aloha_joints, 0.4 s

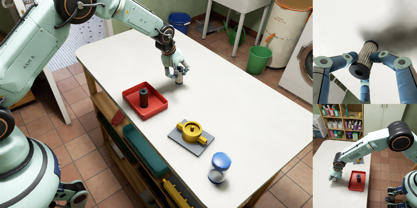R joints -6 39 82 -3 27 -117, 665 72 73, 41 3 -91, -53 82 -20, 27, tips 0 -22 146, 17 9 145, -21 12 146. Torso joints 280. Camera 137 -587 720, 37 60 -71, 85 -53 -1
[-0.110, 0.689, 1.437, -0.051, 0.465, -2.038, 0.19, 0.000, -0.022, 0.146, 0.017, 0.009, 0.145, -0.021, 0.012, 0.146, 0.280]

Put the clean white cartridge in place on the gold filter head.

[-0.078, 0.556, 1.434, -0.063, 0.633, -1.962, 0.09, 0.000, -0.009, 0.139, 0.003, 0.001, 0.138, -0.003, 0.000, 0.136, 0.280]
